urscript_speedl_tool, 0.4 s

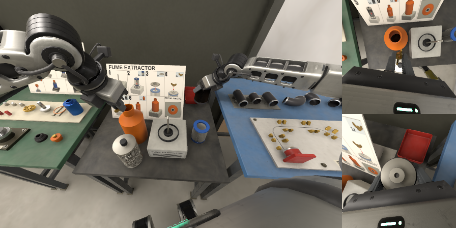R 159 336 498, -29 79 53, 88 0 48, 72. L -169 251 271, 4 94 34, 94 9 -34, 17. Base. Head -17 47. Camera 521, 0 73 69, 100 0 0

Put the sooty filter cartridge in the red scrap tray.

speedl(in_tool([0.076, 0.129, 0.179, -0.39, 0.00, 0.52]), a=5) # right
rq_move(111) # right
speedl(in_tool([0.000, 0.000, 0.000, 0.00, 0.00, 0.00]), a=5) # left
rq_move(255) # left
set_base([0.000, 0.000, 0.000])
set_head([0.00, 0.00])
